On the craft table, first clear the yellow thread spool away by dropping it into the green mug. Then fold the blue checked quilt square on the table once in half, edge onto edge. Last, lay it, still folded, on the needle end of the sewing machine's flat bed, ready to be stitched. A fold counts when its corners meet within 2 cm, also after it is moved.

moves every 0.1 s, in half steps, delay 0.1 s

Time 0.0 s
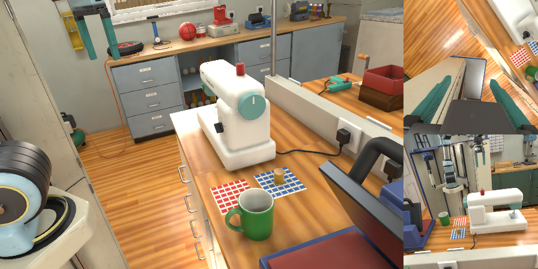C531 R432534424500600500587500450080e404461339

hold
R505504495500498500500
R514512490500496500496
R528524482500492500500
R542538472500488500495
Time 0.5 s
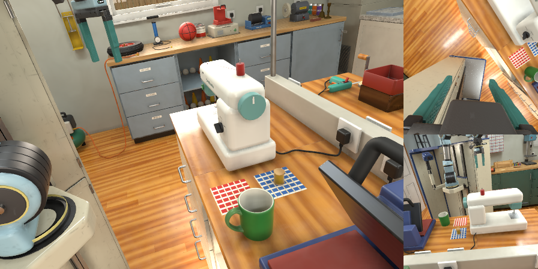C531 R435537422500600500588500453076e403461339

R554552462500484500500
R564562455500480500496
R569566451500478500500
R571566449500478500496
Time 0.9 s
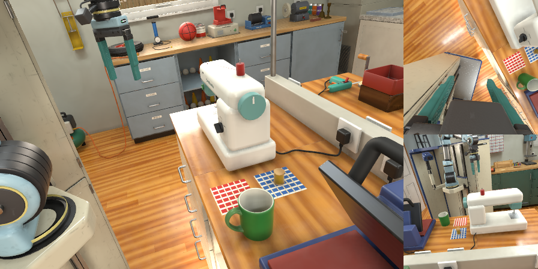C531 R449550413500600500594501466067e405460339

R571566451500478500500
R572564455499478498500
R578560459499478498500
R583556462500478500496
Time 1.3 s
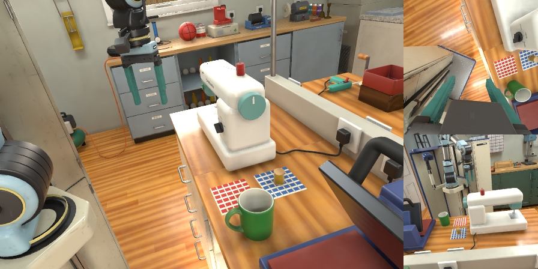C531 R465565403500600500599500483063e415460341

R588554465500478500500
R591552468501478498500
R592548472501478498500
R592548472499478498500
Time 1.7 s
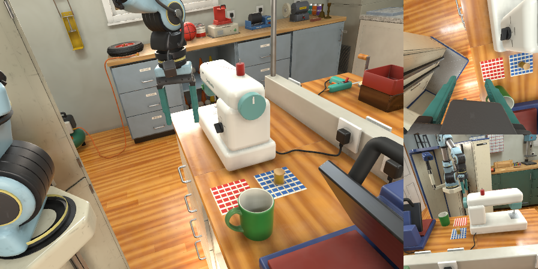C531 R488578396500600500600500502059e432463344

R592550472500480500500
R592550472500480500497
R592548474499480498500
R592548478499480498497e588538494
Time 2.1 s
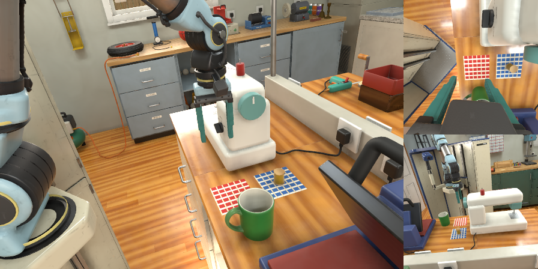C531 R506588390499600500599501516056e451469345

R590550487501484498500
R591554497501488498500
R590554508500492500500
R588556519
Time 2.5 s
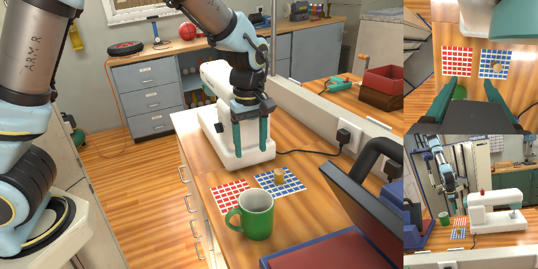C531 R526600389499600500597501525055e471480345

R581552523
R569546522
R552534516
R536522511501500498500
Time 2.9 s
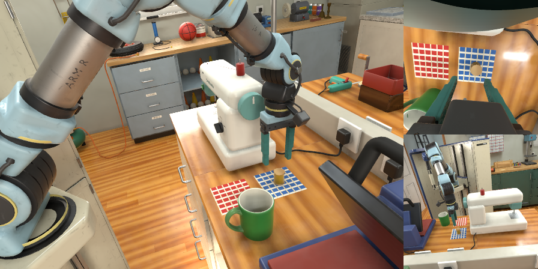C531 R542611394499600500597501526055e485493350

R520510505
R507502502
hold
hold
hold
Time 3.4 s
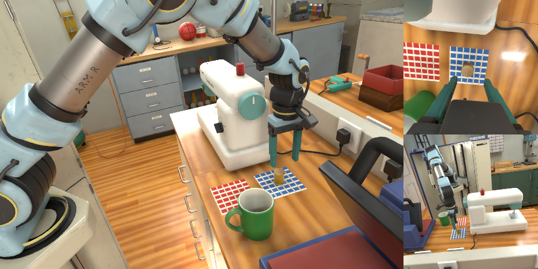C531 R544612395500600500597500526055e486495350

hold
hold
R498496499
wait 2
R498500501
R495508504
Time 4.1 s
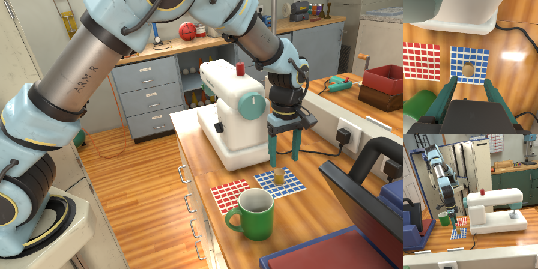C531 R544612395500600500597500526055e486495350

R491518507
R490532507
R490540507500500500495
R493542504
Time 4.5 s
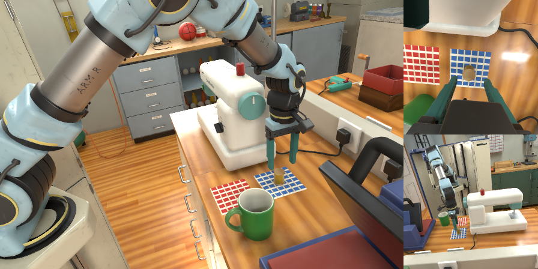C531 R542617396500600500597500526055e488498352

R496538501500500500495
R498528501
R498518501
hold
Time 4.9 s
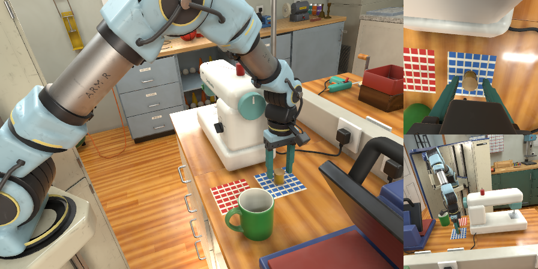C531 R542625396500600500597500526049e490501354

hold
R499498498500500500474
hold
hold
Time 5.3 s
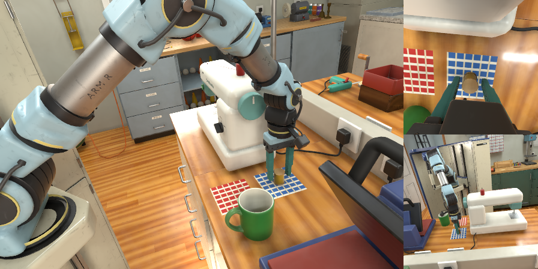C531 R541626396499600500597500526035e490501354

hold
R498498501
hold
R500498500499500498494
hold
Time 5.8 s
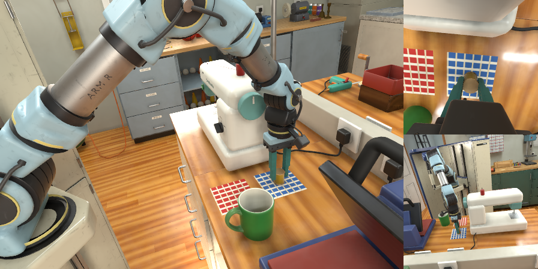C531 R541626396500600500597500525027e490501354

R498498501500500500500
hold
R499498498
hold
hold
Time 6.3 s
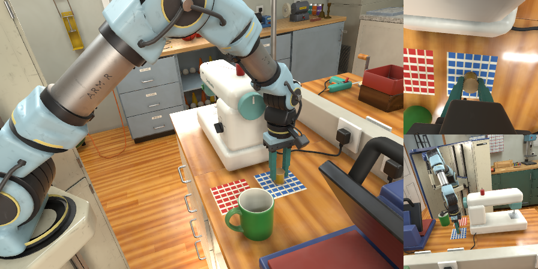C531 R541626396500600500597500525027e490501354

hold
R500482500
R499462498
R498436492
R492420486500502500500
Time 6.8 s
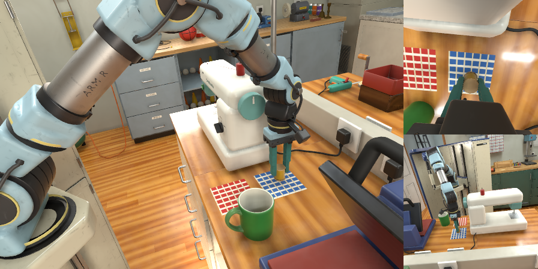C531 R541618396500600500597500526027e487497352

R481416470500506500500
R470424452500510500500
R458438433501514502500
R451454420499516502500
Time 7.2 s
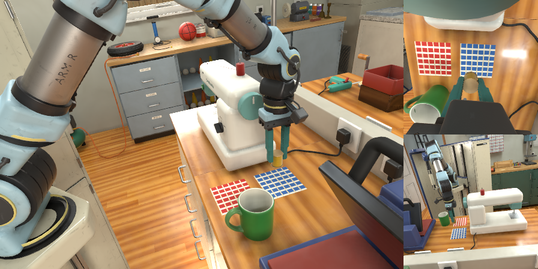C531 R535602386500600501598499518027e476484344

R446472413498518501500
R446488411500518500500
R446500413501516502500
R451504420501514502500
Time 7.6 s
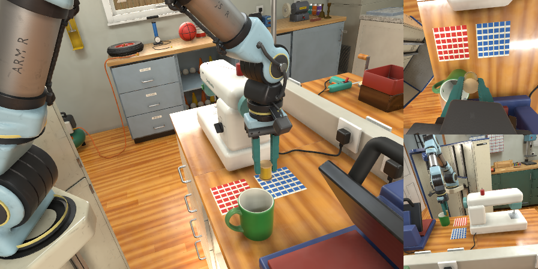C531 R522599365500600501600500504027e464475336

R462504438498510501500
R476502459498506501500
R488500480
R496498495500502500500
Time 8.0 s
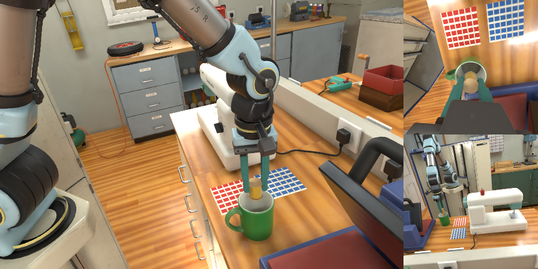C531 R518599357500600500600500500027e459472333

hold
hold
R501516498
R503532497
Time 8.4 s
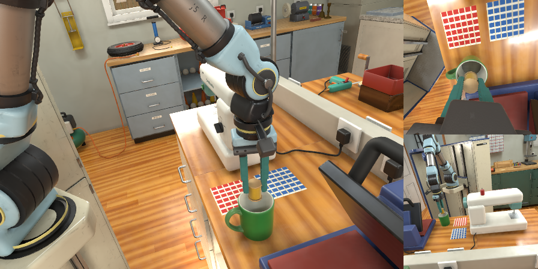C531 R518602357500600500600500499027e460473333

R505538496
R503534497500500500511
R501520498
hold
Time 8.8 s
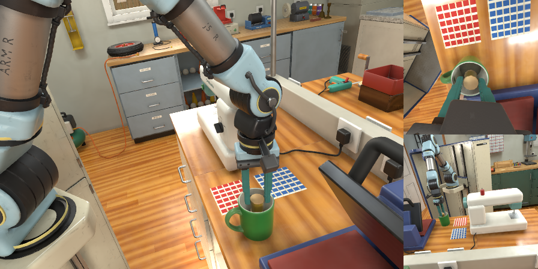C531 R519608356499600500600501499038e465476333

R500498500
hold
hold
hold
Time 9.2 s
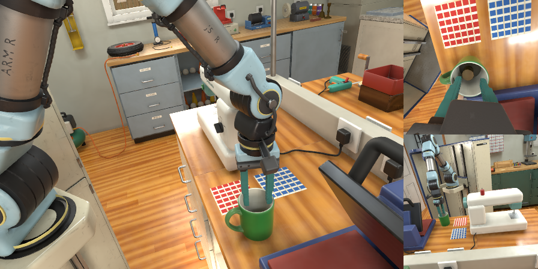C531 R519608356500600500600500499038e465476333

R500484500
R501468502500498500497
R508458514500496500500
R517458532500494500496
R532470555500490500500
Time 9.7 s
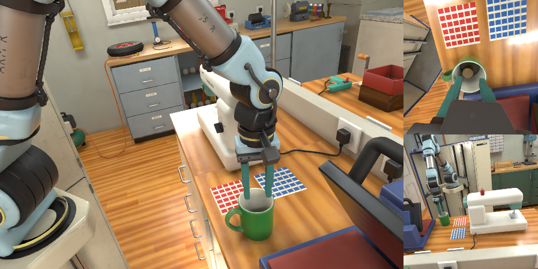C531 R521601359500600500600500501031e462474334

R541488574500486500497
R546510583500484500500
R546528583500484500500
R543544577500486500500
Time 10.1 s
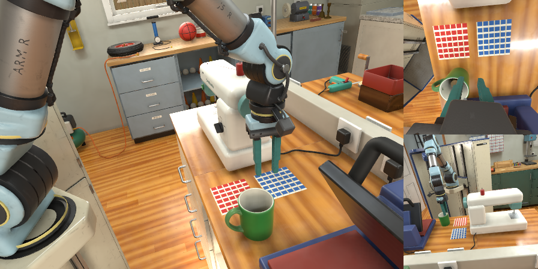C531 R530600375500600500599500512028e472481341

R539556572502486499500
R537560566501488498500
R533558559501490498500
R525544543499492498500
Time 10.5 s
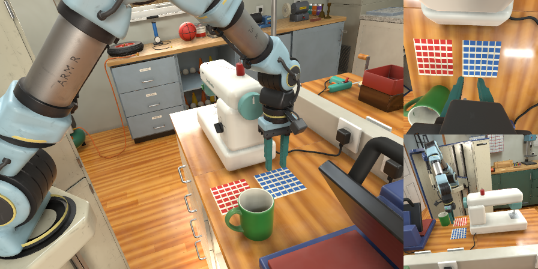C531 R538613391500600500598500522028e484493350

R516526527500494500500
R508510514
hold
R498498499
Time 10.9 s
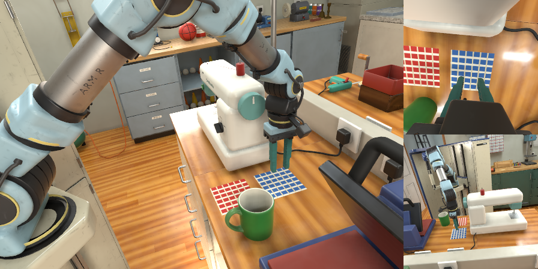C531 R542618396499600500597501525028e488497353

hold
hold
hold
R500508500
R498522501
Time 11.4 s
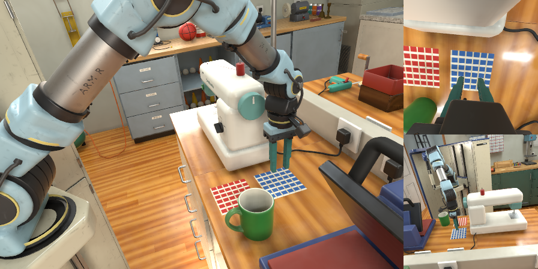C531 R542619396500600500597500525028e488498353

R498534501
R498540499502498499500
R499536498
R499526498
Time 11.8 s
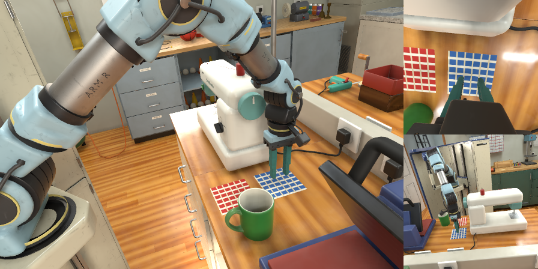C531 R541627396500600501596500526028e491502354

R500516500
R500510500
hold
hold
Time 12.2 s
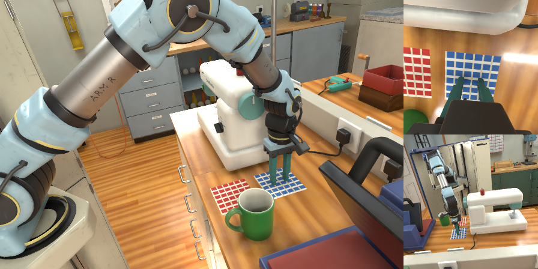C531 R542630396500600501596500526028e492503354

hold
R498502501
R498504501
hold
hold
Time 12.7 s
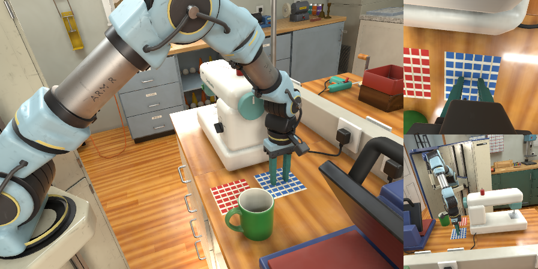C531 R542630396500600501597500526028e492503354

R498502499498500501495
hold
R498502499500500500500
hold
hold
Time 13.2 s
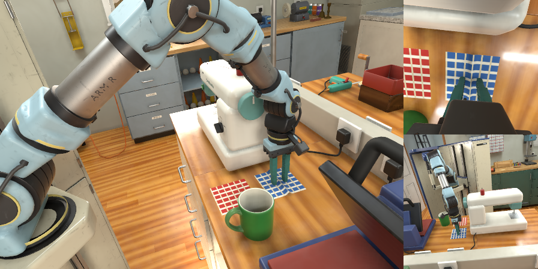C531 R541630396500600500597500526023e492503355

hold
R499502498500500500495
hold
hold
hold
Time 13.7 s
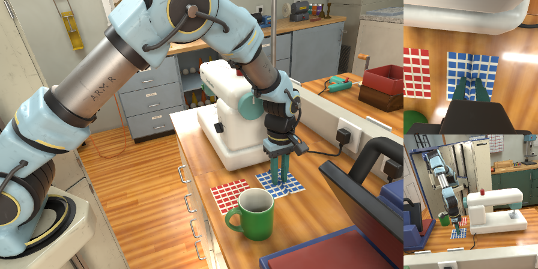C531 R542630396500600500597500526018e492503355

R498502499501500502495
hold
R500502500500500500500
hold
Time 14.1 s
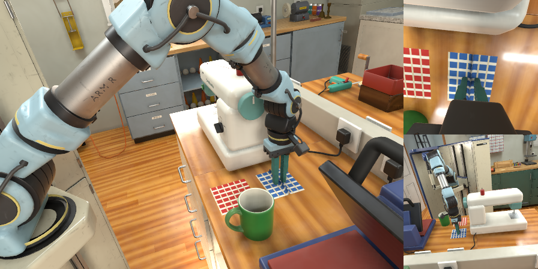C531 R542630396500600500597500526013e492503355

R498502499500500500496
hold
hold
hold
R498502499500500500497
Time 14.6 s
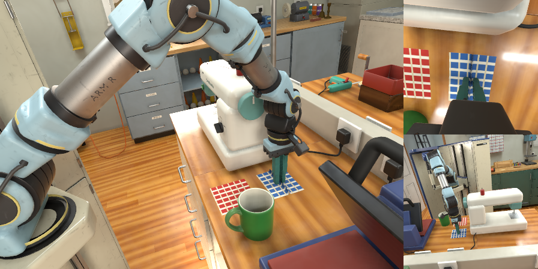C531 R542630396500600500597500526008e492503355

hold
R499502498500500500505
hold
R500502500500500500495
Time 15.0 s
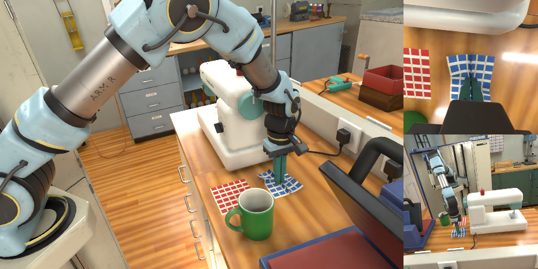C531 R542630396500600500597499526004e492503355

hold
hold
R498502499
R498498499
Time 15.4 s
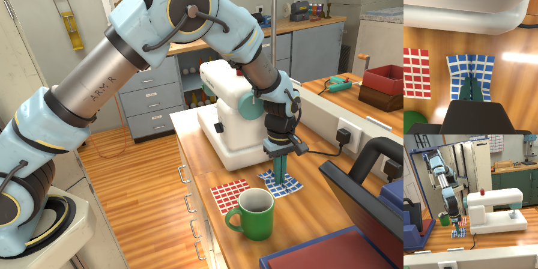C531 R542630396501600500597499526002e492503355

R498488499
R502476499501500496500
R504464499503500489500
R506460500507500479500
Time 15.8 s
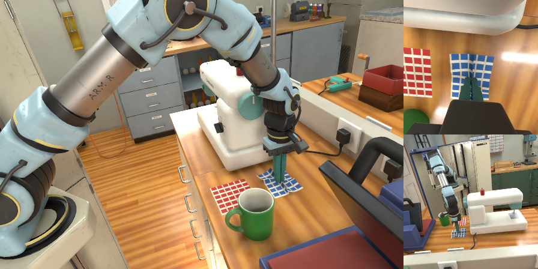C531 R542626396504600501596495526002e489499354

R510462499508500469500
R514468498509502464500
R516470500509502464500
R521478500507504465500
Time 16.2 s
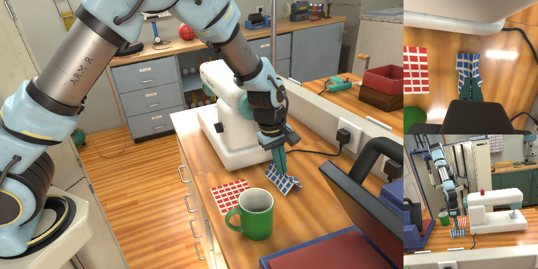C531 R545619396526596507593474524002e478489358

R525490501507506465500
R527498501505506467500
R531498500505506467500
R533498499505508465500e444544632
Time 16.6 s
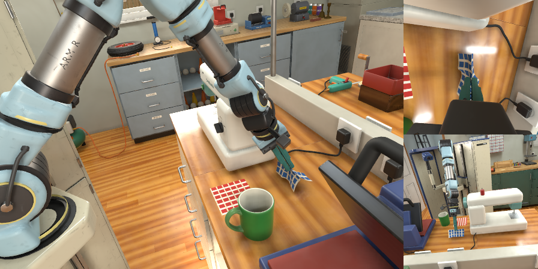C531 R550618396549587510584450519002e467490380

R535496498504510463500
R539496497506510461500
R539496497506508461500
R536496496506508461500
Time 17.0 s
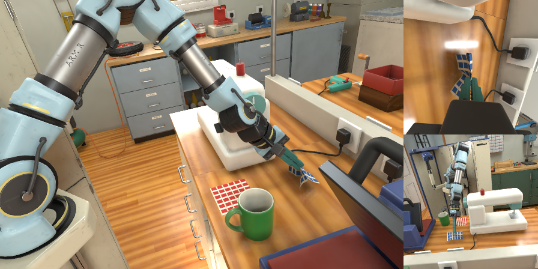C531 R558617396571570510569429511002e458505404

R534496497506510461500e469598583
R531496498504510463500e481586559
R522498498503506472500e493562535
R515498496503504481500e498542521
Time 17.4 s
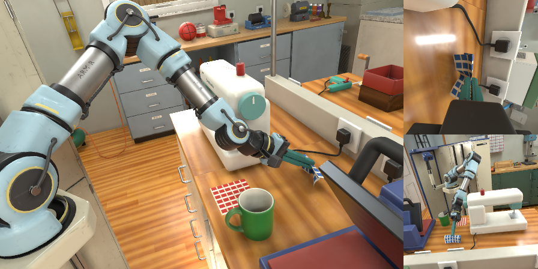C531 R565616396587548508548412505002e454522417

R508498498501502489500e501522510
hold
R499500498
hold
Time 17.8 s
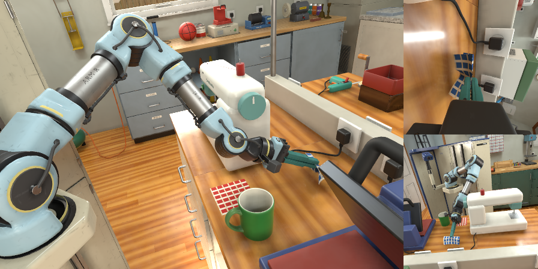C531 R566616396590542507542409504002e454525419

hold
hold
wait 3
R489500497502502499500
R476502496e492492500
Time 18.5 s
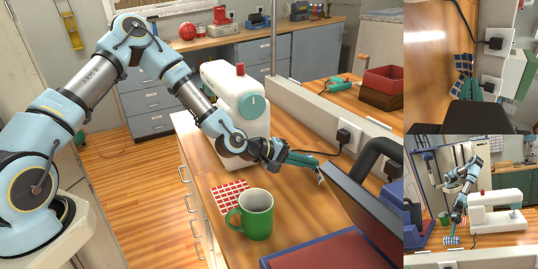C531 R565617396590542506542409503002e453524419

R462506498500504500500e487484499
R452508499500506500500e480482502
R446510499500506500500e483480499
R444512499500506500500e490476493
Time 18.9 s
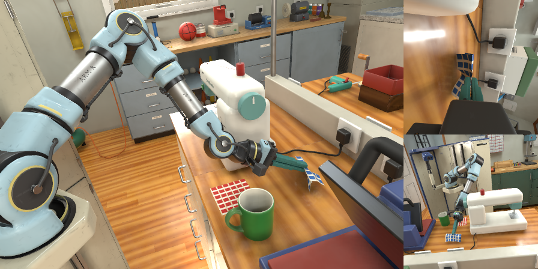C531 R556619396591542503542409501002e450521419

R444514499e499476488
R446516501500502500500e506480486
R458514499e512482484
R470510498e513486486
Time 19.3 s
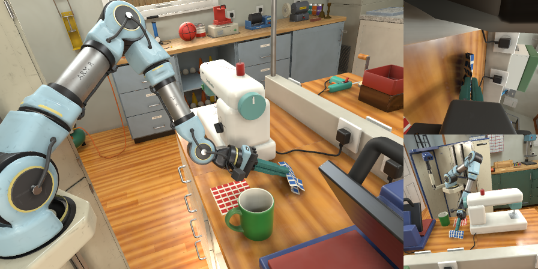C531 R544622396591542501542409500002e451516416

R485504498e510492491
R494500500
hold
hold
hold
